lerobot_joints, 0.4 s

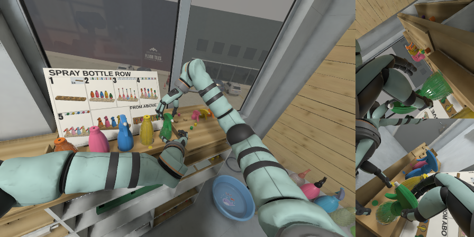R joints 81 58 -21 74 150 -131 -4, 587 -257 150, 1 0 -100, 3 100 0, 34, tips 13 15 105, 18 62 105, 4 62 105. L joints 113 7 -87 87 31 -71 39, 534 -259 84, 96 -3 -29, 3 100 1, 65, tips 12 0 104, 18 -78 105, 3 -78 106. Torso joints 131. Base. Head -31 19. Camera 227 -51 415, 68 -49 -55, -50 -85 15
{"right_j1.pos": 80.9, "right_j2.pos": 58.2, "right_j3.pos": -21.4, "right_j4.pos": 73.6, "right_j5.pos": 150.2, "right_j6.pos": -130.6, "right_j7.pos": -4.2, "right_grip.pos": 42, "right_thumb_x.pos": 12.6, "right_thumb_y.pos": 15.3, "right_thumb_z.pos": 104.6, "right_index_x.pos": 17.9, "right_index_y.pos": 62.0, "right_index_z.pos": 105.1, "right_middle_x.pos": 4.0, "right_middle_y.pos": 61.9, "right_middle_z.pos": 105.3, "left_j1.pos": 113.4, "left_j2.pos": 7.2, "left_j3.pos": -87.5, "left_j4.pos": 86.9, "left_j5.pos": 30.9, "left_j6.pos": -71.2, "left_j7.pos": 39.1, "left_grip.pos": 80, "left_thumb_x.pos": 12.3, "left_thumb_y.pos": -0.4, "left_thumb_z.pos": 104.5, "left_index_x.pos": 17.8, "left_index_y.pos": -77.5, "left_index_z.pos": 105.4, "left_middle_x.pos": 3.0, "left_middle_y.pos": -77.7, "left_middle_z.pos": 105.6, "t1.pos": 131.2, "forward.pos": 0.0, "left.pos": 0.0, "turn_left.pos": 0.0, "pan.pos": -31.4, "tilt.pos": 19.3}

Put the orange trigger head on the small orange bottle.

{"right_j1.pos": 84.3, "right_j2.pos": 59.0, "right_j3.pos": -23.1, "right_j4.pos": 72.0, "right_j5.pos": 152.8, "right_j6.pos": -132.2, "right_j7.pos": -2.5, "right_grip.pos": 41, "right_thumb_x.pos": 12.5, "right_thumb_y.pos": 15.9, "right_thumb_z.pos": 104.6, "right_index_x.pos": 18.0, "right_index_y.pos": 62.2, "right_index_z.pos": 105.0, "right_middle_x.pos": 3.0, "right_middle_y.pos": 61.7, "right_middle_z.pos": 105.3, "left_j1.pos": 119.1, "left_j2.pos": 9.8, "left_j3.pos": -84.8, "left_j4.pos": 88.3, "left_j5.pos": 37.8, "left_j6.pos": -70.9, "left_j7.pos": 36.5, "left_grip.pos": 80, "left_thumb_x.pos": 12.3, "left_thumb_y.pos": -0.6, "left_thumb_z.pos": 104.5, "left_index_x.pos": 18.2, "left_index_y.pos": -77.8, "left_index_z.pos": 105.5, "left_middle_x.pos": 2.9, "left_middle_y.pos": -77.7, "left_middle_z.pos": 105.7, "t1.pos": 131.0, "forward.pos": 0.0, "left.pos": -0.2, "turn_left.pos": 0.0, "pan.pos": -31.4, "tilt.pos": 19.3}
